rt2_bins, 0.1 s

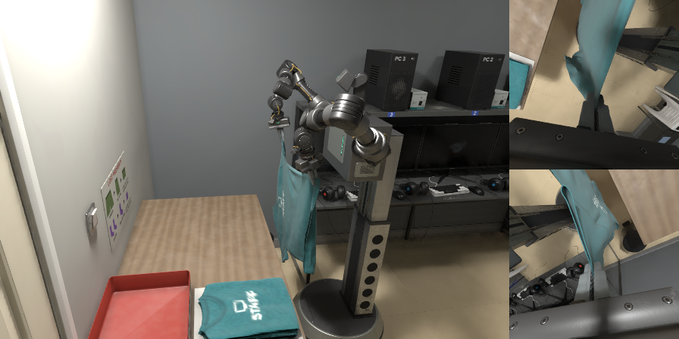R 345 -253 452, -24 0 -97, 92 -33 -23, 3. L 311 243 420, -31 0 -95, -91 -27 30, 3. Base. Camera 759 1501 1025, -14 -91 -39, -99 14 2

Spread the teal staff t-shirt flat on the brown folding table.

0 128 128 120 128 128 128 255 128 128 120 128 128 128 255 128 128 128
